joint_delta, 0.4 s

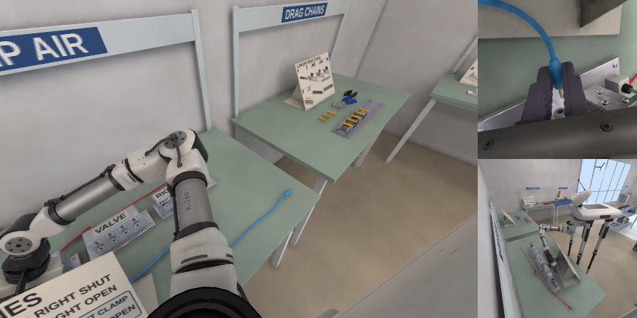R joints 15 96 -104 112 111 -46 65, 529 389 64, -30 46 -84, -27 80 53, 12. Torso joints 688. Base. Head -25 43. Camera 245 -35 634, 66 -31 -68, -43 -90 0

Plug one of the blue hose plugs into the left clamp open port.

R506492503486506488480488 B500500500
